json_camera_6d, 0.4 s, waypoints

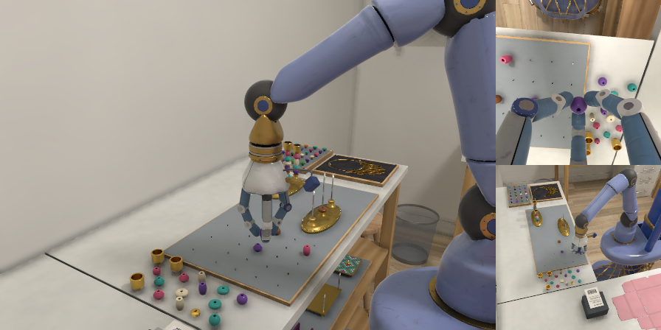R 33 128 770, 1 94 33, -85 18 -50, 16, tips 0 -16 146, 14 8 146, -14 8 146. Base. Camera 1330, 0 -94 -33
{"arm": {"position": [0.033, 0.128, 0.770], "rotation": [0.529, 0.280, -0.801, -0.848, 0.183, -0.497], "gripper": 0.016, "thumb": [0.000, -0.016, 0.146], "index": [0.014, 0.008, 0.146], "middle": [-0.014, 0.008, 0.146]}, "base": [0.000, 0.000, 0.000]}

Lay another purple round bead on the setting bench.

{"arm": {"position": [-0.016, 0.219, 0.711], "rotation": [0.546, 0.280, -0.790, -0.838, 0.182, -0.515], "gripper": 0.002, "thumb": [0.000, -0.011, 0.144], "index": [0.008, 0.006, 0.143], "middle": [-0.008, 0.004, 0.143]}, "base": [0.000, 0.000, 0.000]}
